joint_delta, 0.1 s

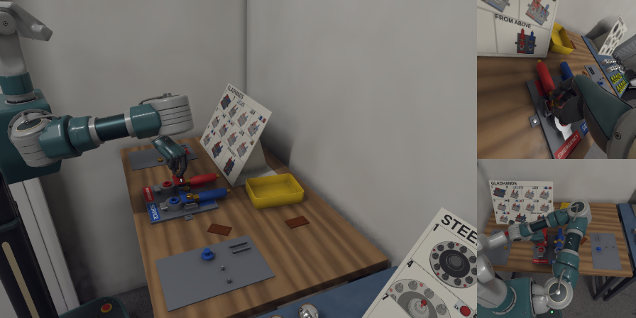R joints 102 29 -111 121 73 -105 152, 449 -96 940, 1 -1 -100, 48 -88 1, 6, tips 11 37 122, 25 58 125, 1 57 124, -10 43 56, -22 41 51. Torso joints 682. Base. Camera 51 -1087 1530, 49 74 -46, 83 -56 -1

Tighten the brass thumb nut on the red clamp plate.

R502504501499501500496494t499499500i499499499m500502501r500500500l500500500 B500500500
